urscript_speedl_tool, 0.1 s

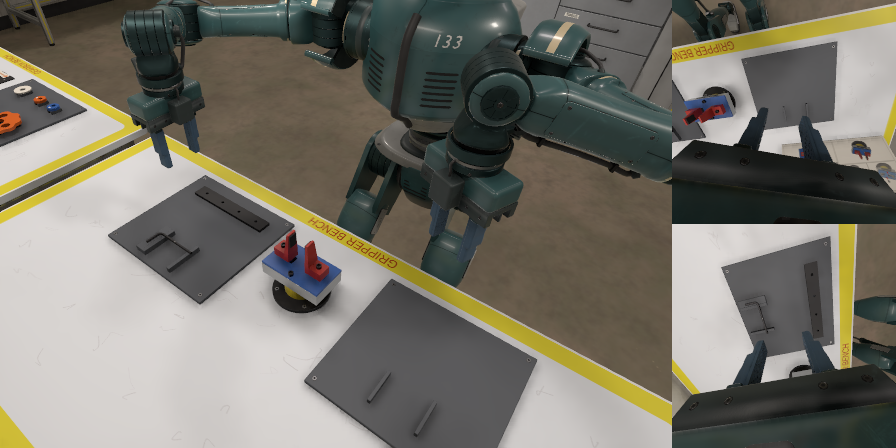R -267 459 670, 0 100 0, 60 0 80, 50. L 161 407 411, 0 100 -1, 51 0 -86, 44. Base. Camera 1459, 2 68 73, 100 -3 0

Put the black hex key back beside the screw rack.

halt
